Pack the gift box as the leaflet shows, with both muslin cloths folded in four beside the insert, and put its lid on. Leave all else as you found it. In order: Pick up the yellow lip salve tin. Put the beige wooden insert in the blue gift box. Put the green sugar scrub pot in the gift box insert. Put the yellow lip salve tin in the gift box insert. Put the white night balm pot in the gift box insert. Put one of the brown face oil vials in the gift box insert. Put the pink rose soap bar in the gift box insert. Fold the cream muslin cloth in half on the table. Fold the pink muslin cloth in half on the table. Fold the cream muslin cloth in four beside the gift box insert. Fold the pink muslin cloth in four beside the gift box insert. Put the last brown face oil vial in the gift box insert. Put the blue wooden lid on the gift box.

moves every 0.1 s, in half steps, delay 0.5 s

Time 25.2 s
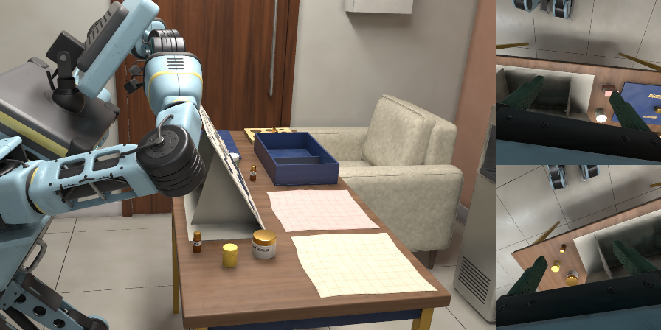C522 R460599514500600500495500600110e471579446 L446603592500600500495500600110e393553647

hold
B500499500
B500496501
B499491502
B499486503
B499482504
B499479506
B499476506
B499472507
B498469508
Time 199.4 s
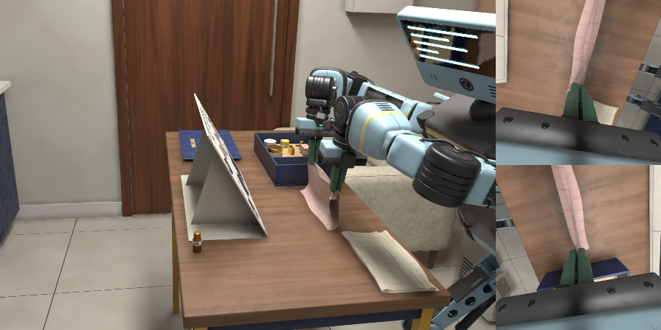C522 R556631583497599486402495483002e591588659 L564631537492599513598506517002e596586458

R535532507498500507500 L535534507500500507500
R533532508499500506500 L534534505499500506500
R529530506501500504500 L531530505498500504500
R524526505501500504500 L524524505498500504500
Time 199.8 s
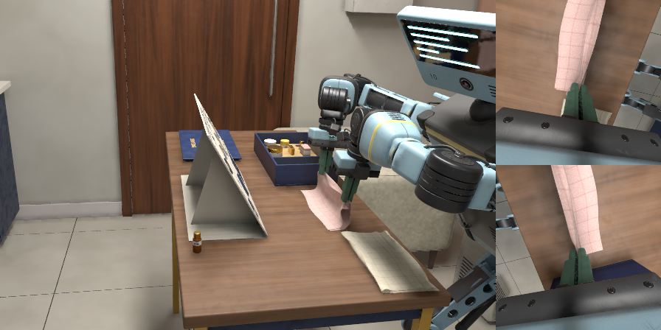C522 R565640585492598484402489483002e596591665 L573640539486598512598512517002e596589457

R520520503498500504500 L520520503500500503500
R514514502 L515516504500500503500
R510510503 L511510502
R506506501 L506504501
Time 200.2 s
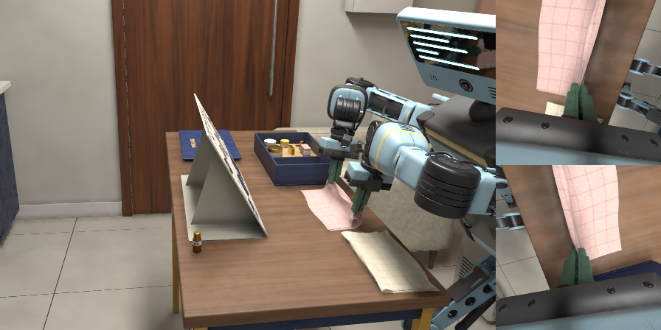C522 R572647586487598484403485483002e600594669 L580647540482598511597516517002e595591457

hold
hold
hold
R503498500501500502515 L503500500500500500514
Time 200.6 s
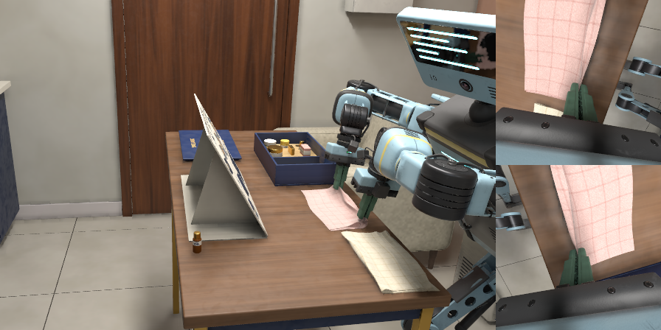C522 R575650586486598483403483483002e602596670 L583650540481597511597517517002e595592457

R506498501501500502510 L506500501500500500510
R507498502 L508500501
R507498502500500500504 L507498502
R508498501 L507498502500500500504
R508500501500500500505 L507498500500500500509
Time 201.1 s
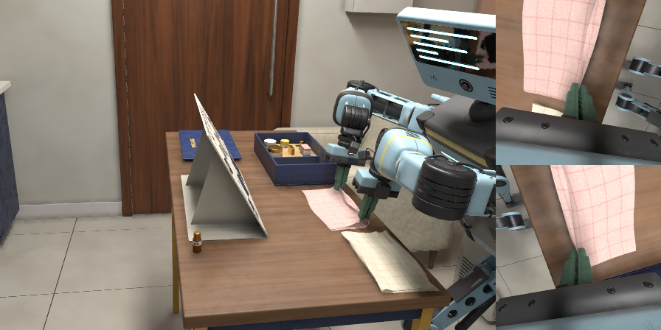C522 R575650586485598483403483483011e602596670 L583650540481598511597517517015e595592457

R507500502 L507498500
R506498501500500500504 L507498502500500500513
R506498501 L507498502
R508498501 L506498501
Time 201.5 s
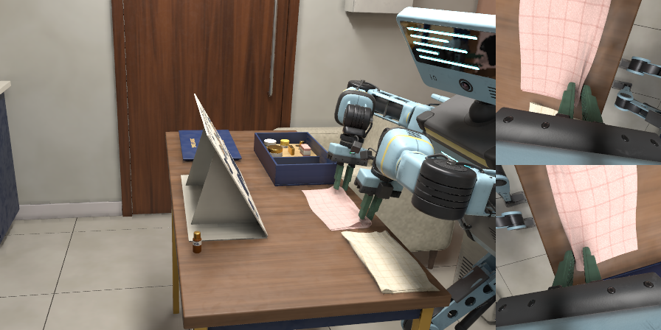C522 R577649587485598483403483483016e602596671 L585650541481598511597517517012e595592458

R507492502 L506492501
R506484501 L506484501e503484500
R502476499 L503476500
R497470500 L499470498
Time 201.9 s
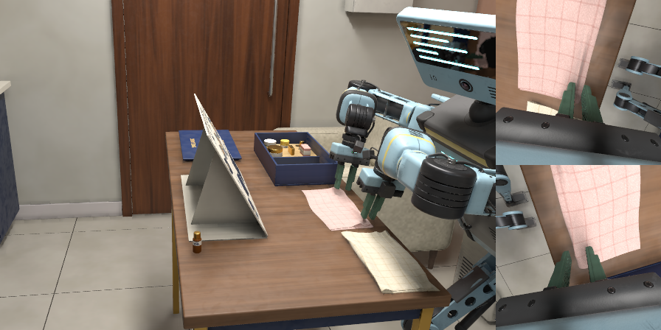C522 R578649587485598483403482483026e603596671 L586649541481598511597517517022e595592458

R493466498 L493466498
R490464497 L488462497
R492476499 L492476499
R497492500 L497492500
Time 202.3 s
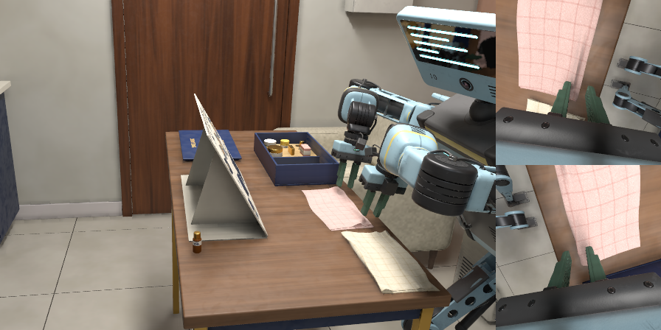C522 R579645587485597483403482483026e604594672 L587645541481597511597517517025e595589458

hold
hold
R500500500503486500505 L495498486500486497505
R498500501507474502504 L491496472500472493504
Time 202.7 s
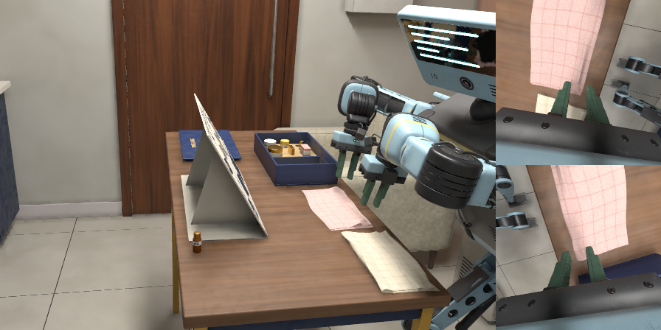C522 R578639587485598483403483483026e603592671 L586639541481598511597517517025e596586458

R498500501508470504500 L487494462498466491500
R502500499508468504500 L485492459497464490500
R508498487508468504500 L484492455497464490500
R513496473508470504504e474482475 L483492450498466491504
R517494465508470504500e469476468 L482492446498466491500e515492464
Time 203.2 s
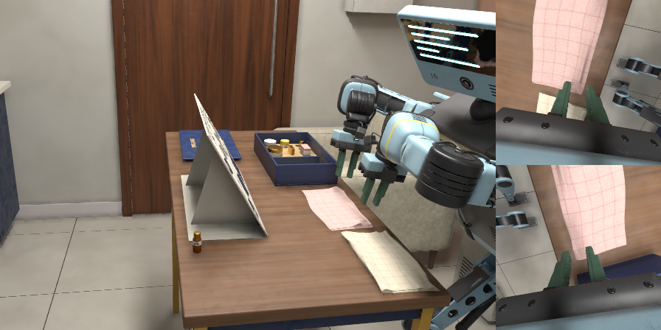C522 R577639587486598484405482473030e602592670 L585639538482598509595515527029e596586456

R519492461508470504504 L481492444498466491500
R519492456506470505500 L482494446498466491500
R519494456505470504500 L485502446498468491500
R513494470504482502500 L492500466498480494500
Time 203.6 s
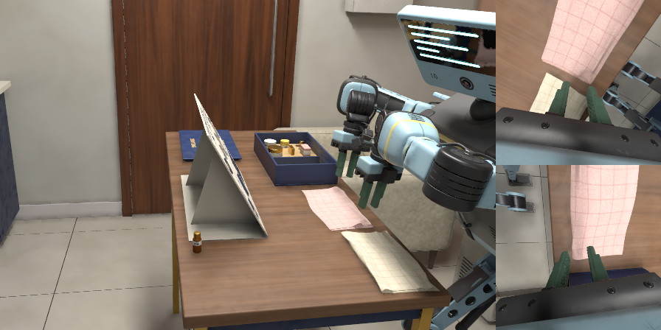C522 R578639585486598487413482453030e599590667 L582637530487599504587509549029e599586450

Re486512488 L499500488500492497505
Re492528499
R502500493500496500505 L497500492499496498500
R512496469504482502500 L492500469499482496500
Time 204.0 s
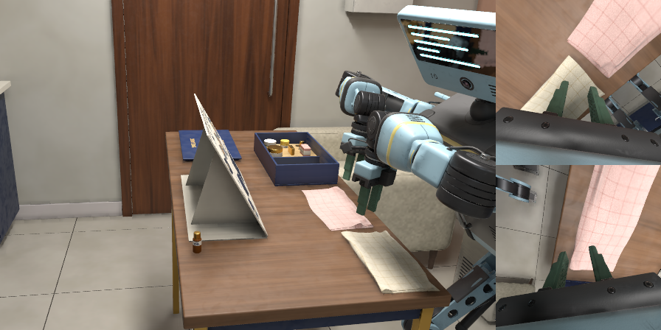C522 R583637575486598489429482432036e590586658 L577636516494600500570504571033e602585442

R521492447508472504500 L490502450498470491500
R525492439508470504497 L493506443498466491500
R524494438508470504500 L493508448498466491503
R522494436508470504500 L494508452498466491500e518500474
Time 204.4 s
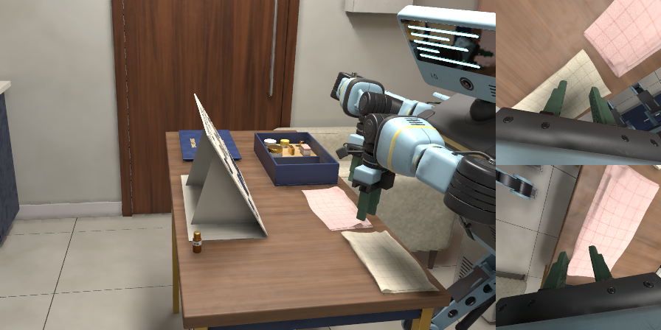C522 R584637574486598489431482430036e588589656 L577636515496600500567503574038e603585441

R523494433508470504500 L494510455497466490495
R522496432505468504500 L496508458497466490500
R519498431505468504500e485472416 L499508461498464491500
R517500432508470504500e490470416 L498508467498466491500
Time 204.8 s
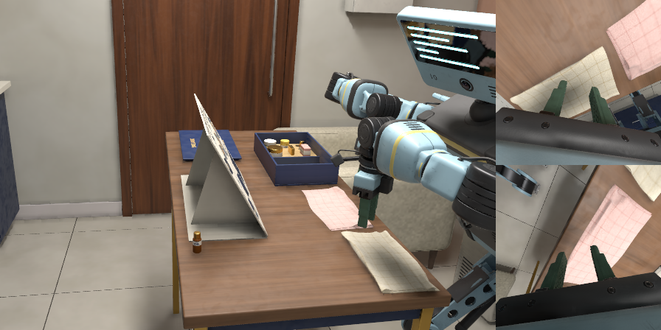C522 R589635561485599492449485415038e579585640 L575637503502600499547500588041e607587434

R516500431508470504500e493482413 L499506476498466491500
R513502430508470504500 L500504487498466491500
R510502430506468505500 L500498497498466491500
R509504431505468504500 L501498502498466491500
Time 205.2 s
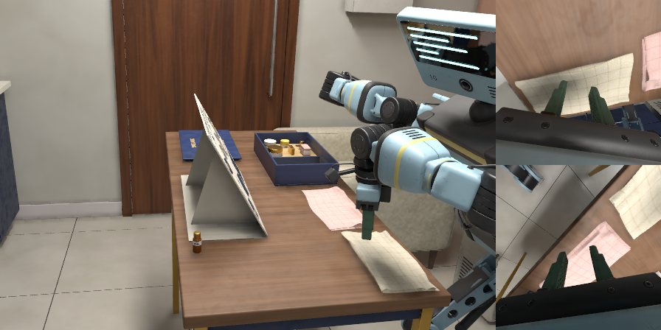C522 R593634548484598493468488406038e573580621 L574639495509600499526499597036e610587429

R507506432507470502500 L502500503498470491500
R506506434508470504500
R504506435505474504500
R505506436502486503500 L502500499500500500500
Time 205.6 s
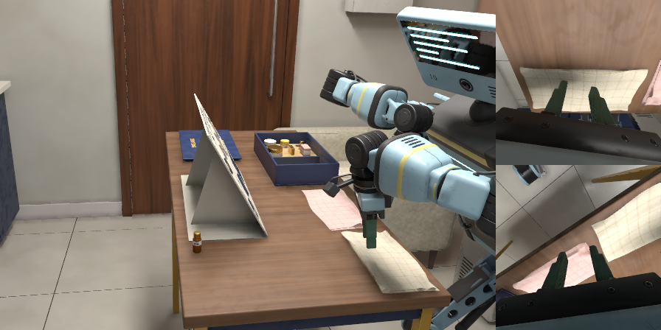C522 R596635533482598496491494401038e572578602 L574640490516599501500499600036e611588428

R503508440e515498444
R503508443 L500500500
R502508446
R501508452
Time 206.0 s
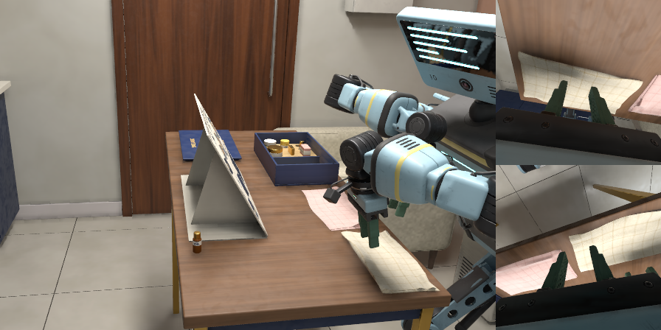C522 R598636516480598497516500401038e574579587 L575639491520598503483500599036e611588428

R501508457
R500506460
R501504467e507518475
R501502484
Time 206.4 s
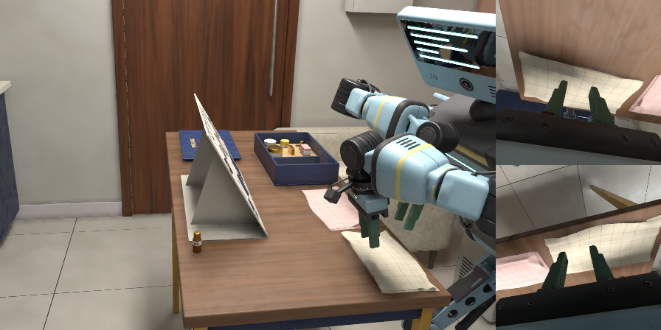C522 R598638504479598497517501402038e577579575 L575640491520598503483500599036e611588428

hold
hold
hold
R496520501 L501518504
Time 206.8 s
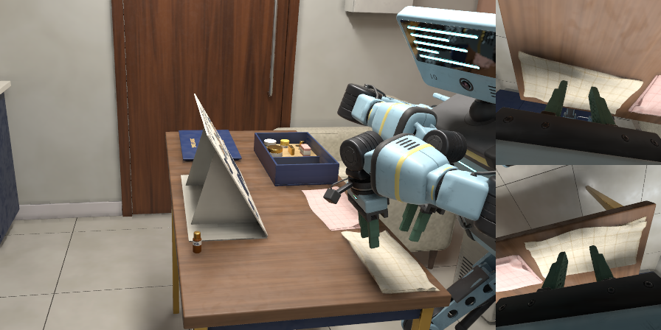C522 R598639495479598497517501402038e579582568 L575640491520598503483500599036e611588428

R492538499 L503538508
R490544500 L503546510
R491542502 L502542509
R497534502 L502534506
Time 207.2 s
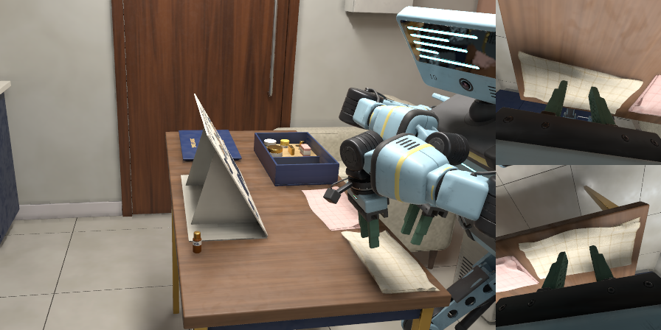C522 R598639495479598497517501402038e579582567 L575639491520598503483500599036e611588428

R498526501 L501526502
R500518500 L500518500
R500514500 L500512500
hold
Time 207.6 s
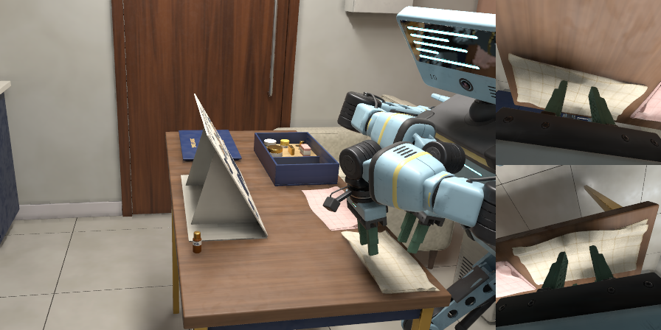C522 R597647495479598497517501402038e578587568 L575647492521598503483500599036e610592428

L500504500
hold
R500504500
hold
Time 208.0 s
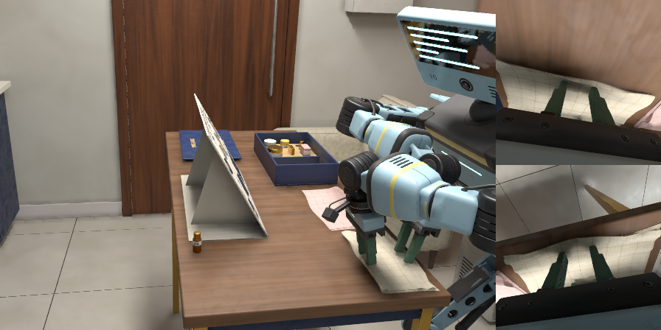C522 R596652495479598497517501401038e578589567 L575652493520598503483500599036e609594428

hold
R500504500500500500495 L500504500500500500496
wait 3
R498504501502498499496 L500504500500500500496
hold
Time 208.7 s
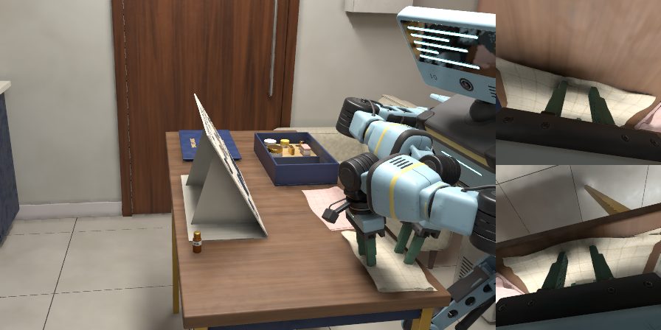C522 R596652495479598496517500401033e578589567 L575652493520598503483500599032e609594428

R500504500500500500500
hold
R498504501500500500495 L500504500502500499495
hold
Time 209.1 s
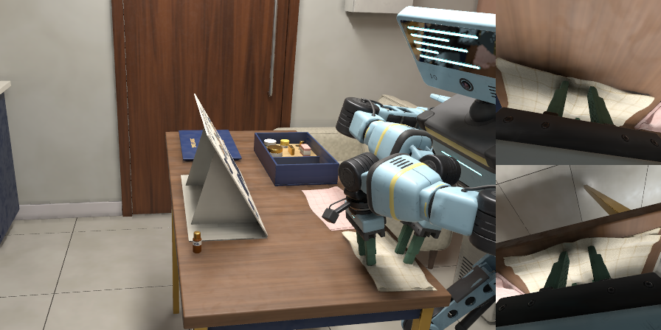C522 R596652495479598496518500402029e578589568 L575652493520598503483500599029e609594428

hold
hold
R500504500500500500496 L500504500500500500496
hold
hold
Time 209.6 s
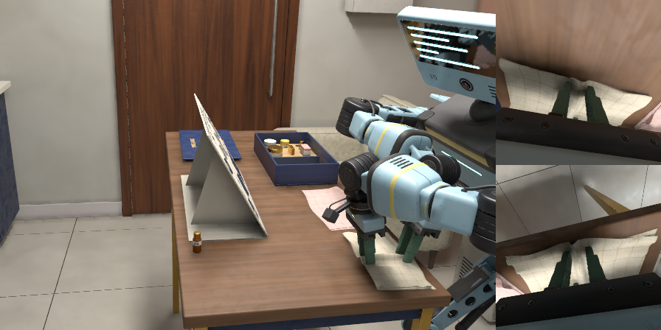C522 R596652495479598496518500402024e578589568 L575652493520598504483500599024e609594428

hold
R498504501502500499496 L499504498499500498495
hold
L500504500500500500500
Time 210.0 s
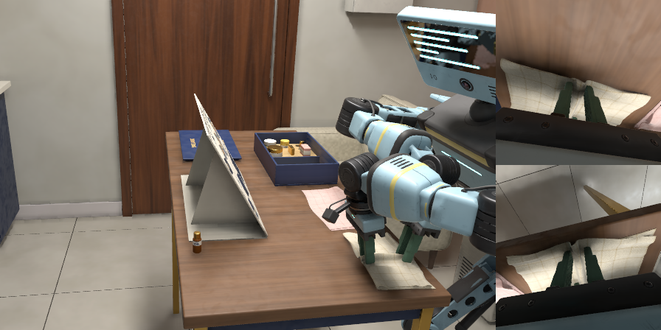C522 R596652495479598496518500402020e578589568 L575652493520598504483500599020e609594428

hold
R500504500500500500495 L500504500500500500496
hold
hold
hold
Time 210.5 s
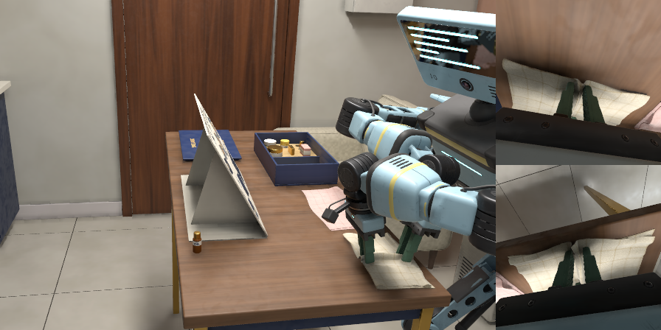C522 R596652495480598496518500402017e578589568 L575652493520598503483500599016e609594429

R498504501501500502497 L499504498500500500497
L499504498500500500497
L499504498500500500497
hold
R500504500502500499497
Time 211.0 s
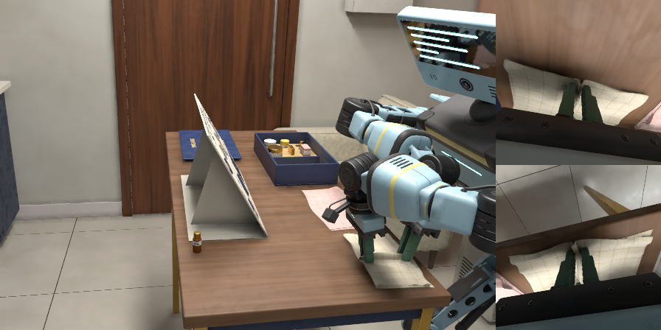C522 R596652495480598496518500402012e578589568 L575652493520598503483500599012e609594429

hold
R500504500500500500503
hold
R500504500500500500495
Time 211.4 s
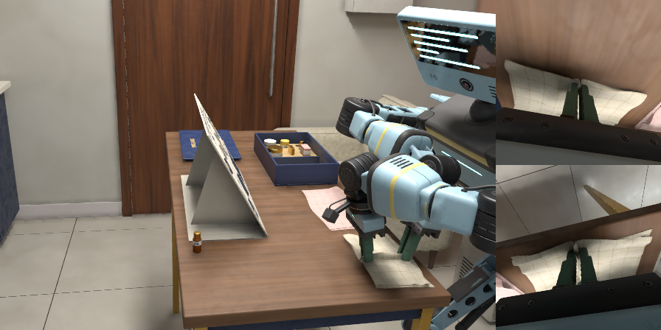C522 R596652495479598496518500402009e578589568 L575652493520598503483500599004e609594428

hold
hold
hold
hold
hold
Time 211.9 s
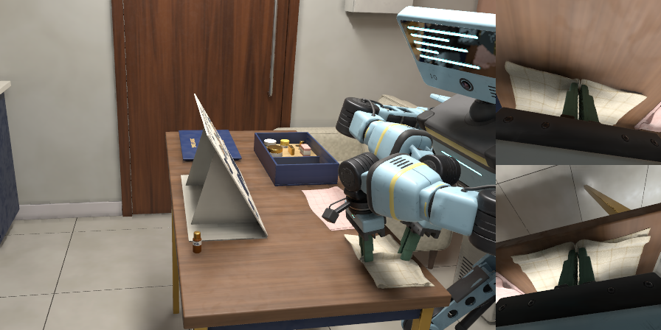C522 R596652495479598496517500402005e578589568 L575652493520598503483500599004e609594428

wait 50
R500500500 L500500500
R501494502 L500494500
R501488502 L499486498
R500482500 L499480498500500500495
R498476501 L500476500e501482502
R498470501e501490502 L500470500e503478500
R498464501e502482503 L500464500
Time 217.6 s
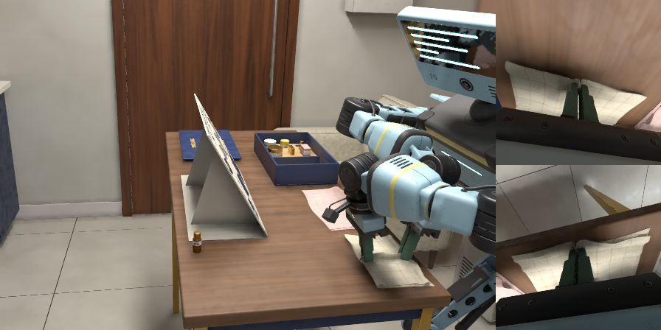C522 R596652495479598496517500402003e578589568 L575652493520598503483500599004e609594428

R501462502 L500462500
R500454500 L500454500
R500452500 L500452500
R498450501 L498450501
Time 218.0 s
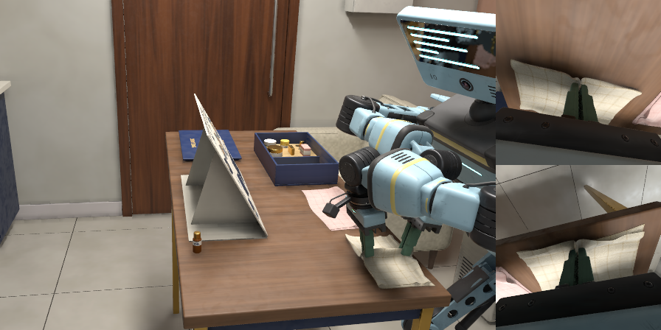C522 R596647495479598496518500402003e578587568 L575647493520598503483500599003e610591429

R497452502 L498450501
R495450504 L497450502
R494450502 L495450504
R494452505 L495450506
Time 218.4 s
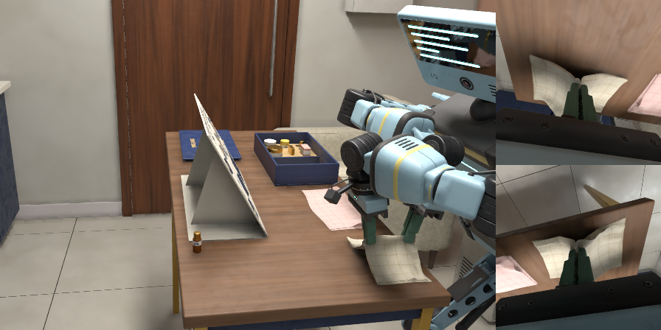C522 R596638495479598496517500402003e579581569 L575638493520598503483500599003e610586429

R494454509 L495452506
R494454512 L494456509
R494454512 L494456512
R494458515 L494458515
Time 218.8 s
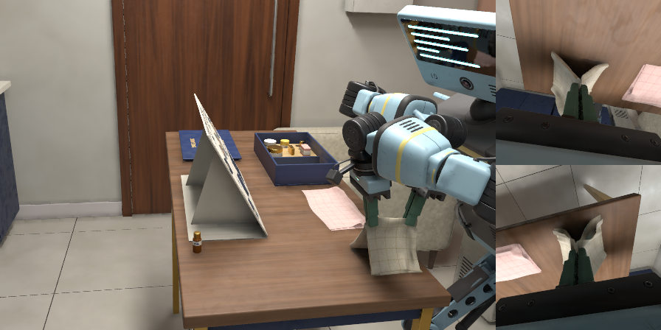C522 R595626496479598496517500402003e580576570 L575626493520598503483500599003e610582431

R493460518 L495460516e497474522
R493464520 L493464518e497476522
R493468520 L492468519e495482524
R492472519 L490474517e494486522
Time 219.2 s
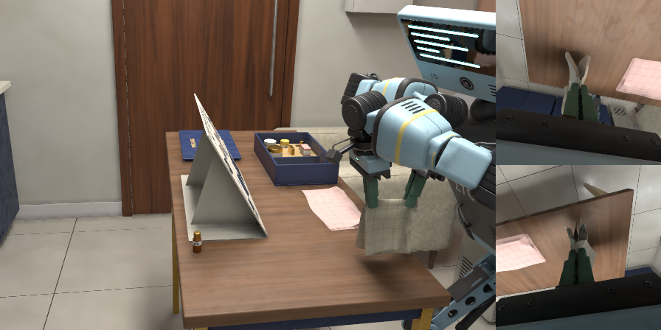C522 R594617498479598496517500402003e581572573 L574617495520598503483500599003e610577434

R493478518 L493480518
R494484515 L495486514
R496492511 L496492508
L497496502
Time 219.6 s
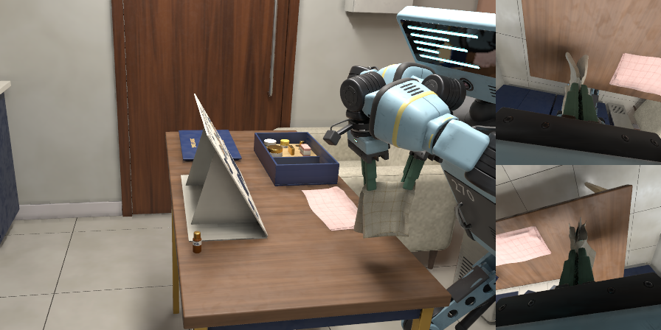C522 R593608502479598496517500402003e581569576 L572608498520598503483500599003e609572439

L498498501
hold
hold
hold
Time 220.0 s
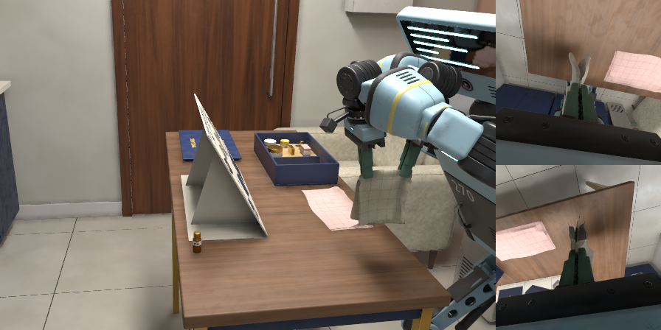C522 R591604506479598496518500402003e580567579 L571604502520598503483500599003e607570443

hold
hold
hold
hold
